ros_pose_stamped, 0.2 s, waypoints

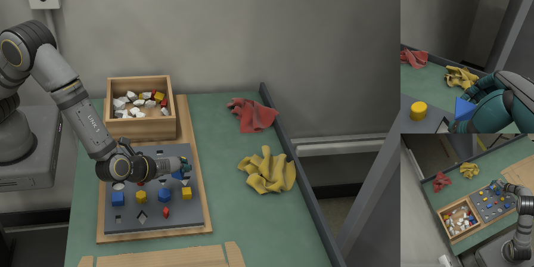R 507 -134 108, 27 50 -82, 96 -12 25, 30, tips 13 18 104, 18 60 105, 3 60 105. Base. Camera 421 -851 897, 15 72 -67, 99 -16 5
pose: {position: {x: 0.5074, y: -0.1342, z: 0.1076}, orientation: {x: -0.691, y: -0.659, z: -0.283, w: 0.093}}
gripper: {position: 0.0299}
thumb: {thumb_x: 0.0129, thumb_y: 0.0176, thumb_z: 0.1044}
index: {index_x: 0.0179, index_y: 0.0604, index_z: 0.1052}
middle: {middle_x: 0.0034, middle_y: 0.0598, middle_z: 0.1054}
base: {forward: 0.0000, left: 0.0000, turn_left: 0.000}

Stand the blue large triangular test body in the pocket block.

pose: {position: {x: 0.5199, y: -0.1219, z: 0.1015}, orientation: {x: -0.741, y: -0.585, z: -0.296, w: 0.146}}
gripper: {position: 0.0150}
thumb: {thumb_x: 0.0135, thumb_y: 0.0247, thumb_z: 0.1028}
index: {index_x: 0.0177, index_y: 0.0557, index_z: 0.1043}
middle: {middle_x: 0.0035, middle_y: 0.0576, middle_z: 0.1049}
